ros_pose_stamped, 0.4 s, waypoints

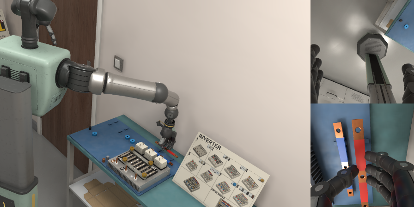R 499 -559 64, -1 0 -100, 90 -43 -1, 8, tips 0 -14 144, 23 12 147, 0 12 146, -23 12 146. L 439 209 547, 0 0 -100, 0 -100 0, 126, tips 0 76 145, 23 -74 147, 0 -74 147, -23 -74 147. Base. Camera -1084 -878 1239, 84 22 -49, 33 -93 14
right_pose: {position: {x: 0.4990, y: -0.5588, z: 0.0639}, orientation: {x: -0.847, y: -0.532, z: 0.005, w: 0.000}}
right_gripper: {position: 0.0084}
right_thumb: {thumb_x: 0.0000, thumb_y: -0.0143, thumb_z: 0.1442}
right_index: {index_x: 0.0230, index_y: 0.0119, index_z: 0.1466}
right_middle: {middle_x: 0.0000, middle_y: 0.0118, middle_z: 0.1464}
right_ring: {ring_x: -0.0230, ring_y: 0.0118, ring_z: 0.1465}
left_pose: {position: {x: 0.4385, y: 0.2086, z: 0.5467}, orientation: {x: -1.000, y: 0.000, z: 0.001, w: 0.001}}
left_gripper: {position: 0.1261}
left_thumb: {thumb_x: 0.0000, thumb_y: 0.0757, thumb_z: 0.1449}
left_index: {index_x: 0.0230, index_y: -0.0741, index_z: 0.1465}
left_middle: {middle_x: 0.0000, middle_y: -0.0741, middle_z: 0.1465}
left_ring: {ring_x: -0.0230, ring_y: -0.0741, ring_z: 0.1465}
base: {forward: 0.0000, left: 0.0000, turn_left: 0.000}

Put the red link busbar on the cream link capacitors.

right_pose: {position: {x: 0.4515, y: -0.5359, z: 0.1097}, orientation: {x: -0.847, y: -0.531, z: 0.001, w: -0.009}}
right_gripper: {position: 0.0000}
right_thumb: {thumb_x: 0.0000, thumb_y: 0.0039, thumb_z: 0.1360}
right_index: {index_x: 0.0230, index_y: 0.0011, index_z: 0.1425}
right_middle: {middle_x: 0.0000, middle_y: 0.0017, middle_z: 0.1421}
right_ring: {ring_x: -0.0230, ring_y: 0.0018, ring_z: 0.1422}
left_pose: {position: {x: 0.4375, y: 0.2088, z: 0.5470}, orientation: {x: -1.000, y: 0.000, z: 0.001, w: 0.000}}
